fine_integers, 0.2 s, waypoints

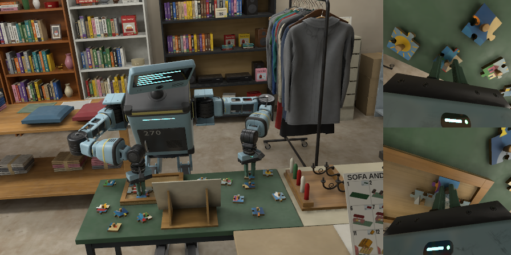R 488 -78 36, -1 0 -100, 52 -86 0, 11. L 331 458 22, 0 0 -100, 36 -93 0, 26. Base. Camera 1976 233 962, -93 -3 -38, -1 100 -6
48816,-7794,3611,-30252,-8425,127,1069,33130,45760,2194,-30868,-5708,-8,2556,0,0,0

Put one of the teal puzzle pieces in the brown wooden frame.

48827,-7788,3506,-30255,-8431,129,2569,33128,45761,2195,-30851,-5711,-5,0,-6,22,0
